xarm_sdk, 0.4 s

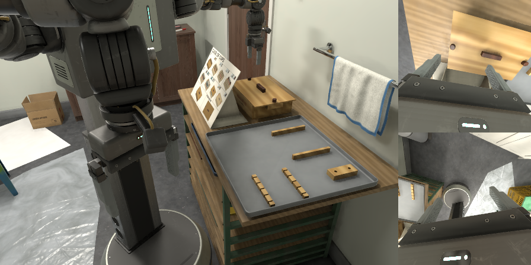R 544 -276 406, 0 0 -100, 0 -100 0, 110. L -3 808 219, 0 1 -100, 85 -52 -1, 105. Base. Camera 863 -448 718, -62 58 -53, 71 70 -7
right.set_servo_cartesian([543.8, -275.7, 405.6, 180.0, 0.1, 0.0])
right.set_gripper_position(850)
left.set_servo_cartesian([-3.0, 808.2, 218.8, -179.5, -0.3, 58.5])
left.set_gripper_position(812)
base.move(0.0, 0.0, 0.0)

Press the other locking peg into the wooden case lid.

right.set_servo_cartesian([543.8, -275.3, 406.1, 180.0, 0.0, 0.0])
left.set_servo_cartesian([16.5, 796.1, 241.7, -180.1, 0.2, 58.5])
left.set_gripper_position(850)
base.move(0.0, 0.1, 0.0)
